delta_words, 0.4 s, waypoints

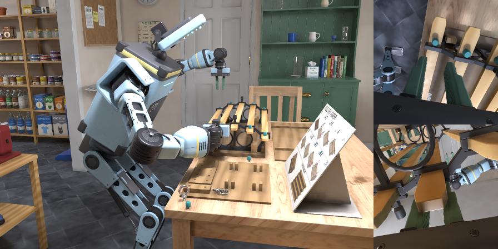R 140 355 1465, 22 0 98, -98 0 22, 17. L 204 264 2068, 0 100 0, 98 0 -22, 26. Base. Camera 1250, 0 23 97, 100 2 0

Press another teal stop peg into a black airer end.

R left 5 up 15 near 19 tipnear 1 open 13 L right 0 B500500500
